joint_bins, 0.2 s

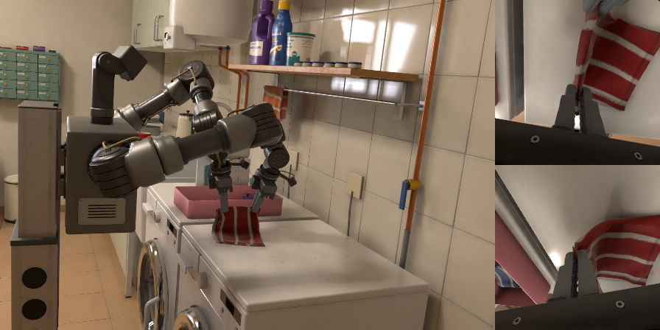R joints 112 4 -112 79 -54 37 -2, 552 23 944, -14 32 -94, -9 -95 -31, 4. L joints 129 -4 -117 115 -58 16 18, 448 32 944, 20 10 -97, -10 -99 -13, 8. Torso joints 636. Base. Camera -46 -1429 1375, 35 92 -18, 94 -34 8

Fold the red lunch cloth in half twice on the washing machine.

120 145 134 143 142 114 129 0 129 119 124 123 128 131 129 15 128 128 128 128
